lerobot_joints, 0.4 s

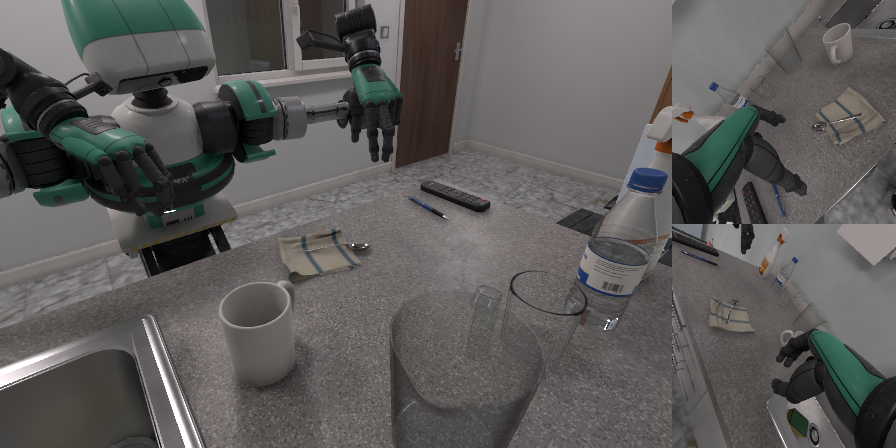R joints 107 66 -58 138 -92 73 -141, 408 -90 1059, 16 13 -98, 77 60 20, 26, tips 15 26 124, 24 67 126, 6 67 125, -10 41 66, -21 39 59. L joints 88 80 -34 122 94 -93 26, 438 283 1081, -1 -1 -100, -96 28 0, 96, tips 15 12 123, 24 -103 125, 6 -106 125, -10 -40 66, -22 -39 60. Torso joints 161. Camera 944 -139 1282, -72 50 -49, 58 82 -2
{"right_j1.pos": 107.4, "right_j2.pos": 65.7, "right_j3.pos": -58.3, "right_j4.pos": 137.8, "right_j5.pos": -91.8, "right_j6.pos": 73.0, "right_j7.pos": -141.1, "right_grip.pos": 27, "right_thumb_x.pos": 14.9, "right_thumb_y.pos": 26.3, "right_thumb_z.pos": 124.0, "right_index_x.pos": 24.2, "right_index_y.pos": 67.0, "right_index_z.pos": 125.6, "right_middle_x.pos": 6.2, "right_middle_y.pos": 67.4, "right_middle_z.pos": 125.4, "right_ring_x.pos": -9.8, "right_ring_y.pos": 40.5, "right_ring_z.pos": 66.0, "right_little_x.pos": -21.2, "right_little_y.pos": 39.3, "right_little_z.pos": 59.3, "left_j1.pos": 88.5, "left_j2.pos": 79.6, "left_j3.pos": -33.9, "left_j4.pos": 122.0, "left_j5.pos": 94.4, "left_j6.pos": -92.9, "left_j7.pos": 26.1, "left_grip.pos": 100, "left_thumb_x.pos": 15.3, "left_thumb_y.pos": 12.4, "left_thumb_z.pos": 122.9, "left_index_x.pos": 23.7, "left_index_y.pos": -103.0, "left_index_z.pos": 125.2, "left_middle_x.pos": 6.0, "left_middle_y.pos": -106.3, "left_middle_z.pos": 125.0, "left_ring_x.pos": -9.7, "left_ring_y.pos": -40.3, "left_ring_z.pos": 65.8, "left_little_x.pos": -21.6, "left_little_y.pos": -39.1, "left_little_z.pos": 59.6, "t1.pos": 161.3}

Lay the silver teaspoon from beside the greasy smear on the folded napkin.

{"right_j1.pos": 107.4, "right_j2.pos": 65.7, "right_j3.pos": -58.3, "right_j4.pos": 137.8, "right_j5.pos": -91.8, "right_j6.pos": 73.0, "right_j7.pos": -141.1, "right_grip.pos": 27, "right_thumb_x.pos": 15.0, "right_thumb_y.pos": 26.1, "right_thumb_z.pos": 124.0, "right_index_x.pos": 24.1, "right_index_y.pos": 67.1, "right_index_z.pos": 125.6, "right_middle_x.pos": 6.1, "right_middle_y.pos": 67.5, "right_middle_z.pos": 125.4, "right_ring_x.pos": -9.9, "right_ring_y.pos": 40.6, "right_ring_z.pos": 65.3, "right_little_x.pos": -21.0, "right_little_y.pos": 39.2, "right_little_z.pos": 59.3, "left_j1.pos": 86.4, "left_j2.pos": 77.6, "left_j3.pos": -35.9, "left_j4.pos": 123.1, "left_j5.pos": 90.5, "left_j6.pos": -90.6, "left_j7.pos": 27.6, "left_grip.pos": 78, "left_thumb_x.pos": 15.3, "left_thumb_y.pos": -4.7, "left_thumb_z.pos": 124.4, "left_index_x.pos": 23.6, "left_index_y.pos": -92.5, "left_index_z.pos": 125.7, "left_middle_x.pos": 6.0, "left_middle_y.pos": -92.4, "left_middle_z.pos": 125.0, "left_ring_x.pos": -9.8, "left_ring_y.pos": -40.3, "left_ring_z.pos": 65.4, "left_little_x.pos": -21.4, "left_little_y.pos": -39.2, "left_little_z.pos": 59.7, "t1.pos": 161.3}
